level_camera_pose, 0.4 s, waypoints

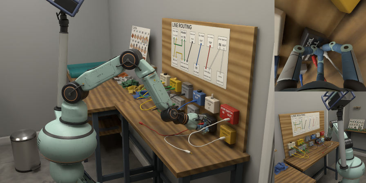R 368 666 1475, 86 42 30, -39 91 -14, 4, tips 0 2 125, 12 8 135, -12 8 135. Base. Camera 714, -1 29 96, 100 2 0
R592666619586542530461591486004t500500500i500500500m500500500 B500500500

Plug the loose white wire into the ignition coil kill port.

R589667617590529533473596490021t500478509i504502498m495502498
